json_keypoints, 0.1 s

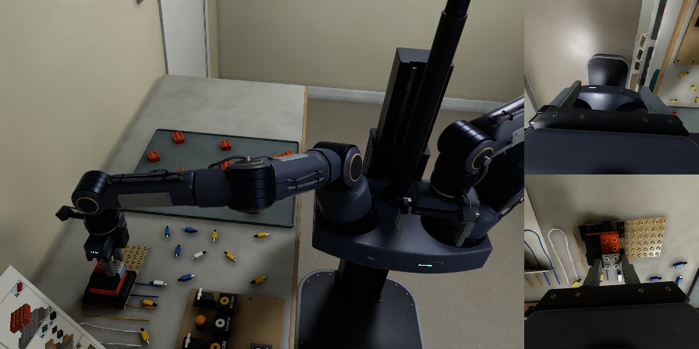R 343 -694 89, 0 0 -100, -100 -1 0, 36. L 308 -21 264, 0 0 -100, 0 -100 0, 110. Base. Camera 945 -304 906, -77 -7 -64, -12 99 4
{"right": {"points": [343.4, -694.4, 209.1, 370.8, -694.0, 89.0, 315.1, -694.6, 89.2]}, "left": {"points": [308.6, -21.0, 384.2, 308.4, -85.8, 264.1, 308.4, 44.2, 264.3]}, "base": [0.0, 0.0, 0.000]}

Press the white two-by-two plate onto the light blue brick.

{"right": {"points": [343.6, -694.6, 208.9, 370.8, -694.0, 88.8, 315.1, -694.5, 89.1]}, "left": {"points": [308.5, -21.0, 384.0, 308.4, -85.9, 263.9, 308.4, 44.1, 264.0]}, "base": [-0.2, 0.0, 0.001]}
